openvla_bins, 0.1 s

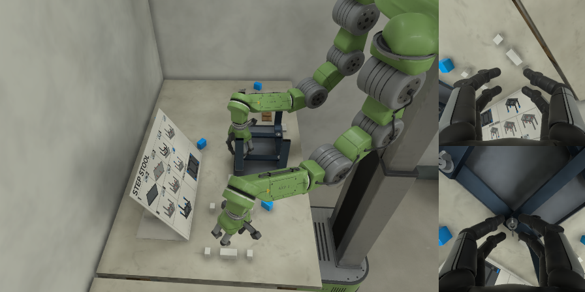R 85 26 1310, 4 70 71, 67 51 -54, 23, tips 18 -20 147, 18 19 147, -18 19 147, -18 -19 146. L 34 266 962, -8 61 79, -73 50 -46, 37, tips 18 26 146, 18 -27 146, -18 -26 146, -18 27 146. Base. Camera 1874, -4 -70 -71

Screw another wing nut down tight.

128 128 128 128 128 128 41 128 130 129 128 126 128 128 126 128 128 131 128 128 128 128 128 128 128 75 128 128 128 128 128 128 128 128 128 128 128 128 128 128 128
